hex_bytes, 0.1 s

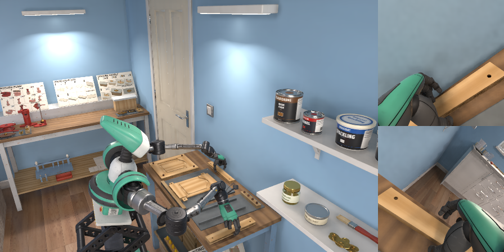R 193 1061 1197, 0 100 0, 48 0 -88, 66, tips 15 6 124, 24 87 125, 6 87 125, -10 40 66, -21 39 60. L 190 1057 1776, 1 100 1, -89 2 -46, 36, tips 15 -12 124, 15 -82 126, 6 -44 75, -10 -40 66, -22 -39 59. Base. Camera 1089, -1 38 93, 100 2 0

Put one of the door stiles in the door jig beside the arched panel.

7FD7FF8148008008004FF8008008008008008008008008008008008008008008007FD80481F800800800A06800800800800800800800800800800800800800800800800800800
